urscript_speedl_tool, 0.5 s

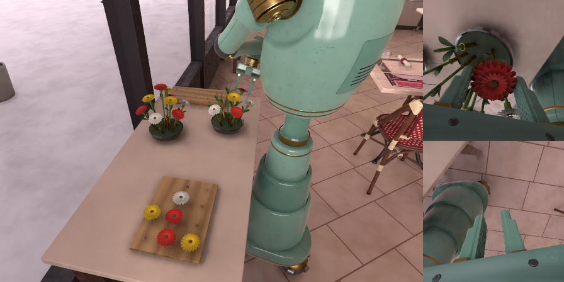R 409 547 1249, 0 100 0, 69 0 73, 22. L 149 592 1109, -28 90 -32, 95 21 -23, 56. Base. Camera 1551, 0 63 77, 100 0 0

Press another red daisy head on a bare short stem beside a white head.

speedl(in_tool([0.000, 0.000, 0.000, 0.00, 0.00, 0.00]), a=5) # right
rq_move(205) # right
speedl(in_tool([0.000, -0.004, 0.017, 0.00, 0.00, 0.00]), a=5) # left
rq_move(147) # left
set_base([0.000, 0.000, 0.000])
